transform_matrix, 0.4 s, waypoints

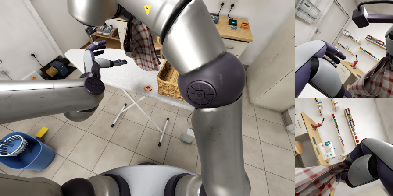R 562 31 1257, 48 -55 -68, 86 17 47, 0, tips 19 42 138, 23 59 139, 5 57 140, -12 53 134. L 470 132 1168, 79 -57 -22, -61 -74 -27, 100, tips 17 7 137, 28 -109 138, 6 -110 138, -17 -110 134. Camera 44 0 1436, 61 0 -79, -1 -100 0
right matrix: 0.146 0.864 0.481 0.562 0.816 0.170 -0.553 0.031 -0.560 0.473 -0.680 1.257; gripper: 0.000; thumb: 0.019 0.042 0.138; index: 0.023 0.059 0.139; middle: 0.005 0.057 0.140; ring: -0.012 0.053 0.134
left matrix: 0.010 -0.614 0.789 0.470 -0.348 -0.742 -0.573 0.132 0.937 -0.269 -0.221 1.168; gripper: 0.100; thumb: 0.017 0.007 0.137; index: 0.028 -0.109 0.138; middle: 0.006 -0.110 0.138; ring: -0.017 -0.110 0.134

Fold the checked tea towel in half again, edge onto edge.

right matrix: 0.146 0.864 0.482 0.562 0.816 0.170 -0.552 0.031 -0.559 0.473 -0.680 1.257; thumb: 0.023 0.087 0.113; index: 0.021 0.032 0.126; middle: 0.005 0.039 0.130
left matrix: -0.083 -0.554 0.828 0.457 -0.248 -0.793 -0.556 0.093 0.965 -0.252 -0.072 1.175; middle: 0.005 -0.110 0.138
